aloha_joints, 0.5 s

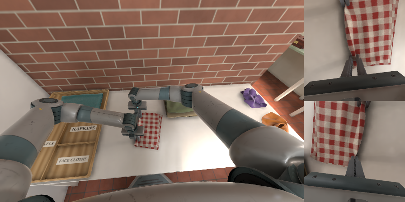R joints 65 4 -98 68 69 -74 -102, 606 33 815, 0 -5 -100, 17 98 -5, 2. L joints 65 25 -111 112 55 -69 88, 418 64 815, -1 -5 -100, -17 -98 5, 14. Torso joints 860. Base. Head -7 51. Camera 131 -7 1580, 63 -7 -78, -11 -99 0
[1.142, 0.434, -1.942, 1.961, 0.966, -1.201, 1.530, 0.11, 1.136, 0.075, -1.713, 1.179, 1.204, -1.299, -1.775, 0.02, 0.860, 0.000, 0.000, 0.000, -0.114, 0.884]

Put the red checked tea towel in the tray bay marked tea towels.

[1.142, 0.431, -1.941, 1.963, 0.966, -1.205, 1.535, 0.07, 1.134, 0.078, -1.714, 1.179, 1.208, -1.307, -1.771, 0.00, 0.860, 0.000, 0.000, 0.000, -0.114, 0.884]
